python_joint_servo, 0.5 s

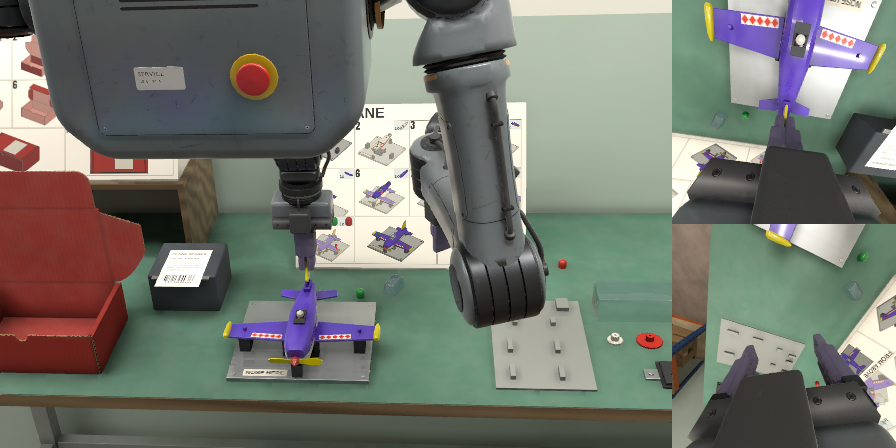R joints -21 10 -10 119 31 -96 -138, 305 -265 950, 3 -4 -100, 86 52 0, 80. L joints 76 -2 -127 84 -53 -11 -2, 356 -19 909, 0 0 -100, 0 100 0, 3. Torso joints 627. Base. Camera -936 -234 1737, 86 11 -50, 9 -99 -5
right.servo_j([-0.366, 0.181, -0.183, 2.079, 0.543, -1.682, -2.417])
right.gripper.move(0.080)
left.servo_j([1.325, -0.043, -2.216, 1.472, -0.919, -0.190, -0.039])
left.gripper.move(0.003)
torso.move(0.627)
base.move(0.000, 0.000, 0.000)

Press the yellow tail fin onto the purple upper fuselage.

right.servo_j([-0.201, -0.175, 0.253, 1.960, 0.708, -1.895, -2.558])
left.servo_j([1.292, -0.036, -2.196, 1.447, -0.930, -0.210, -0.067])
left.gripper.move(0.000)
torso.move(0.628)
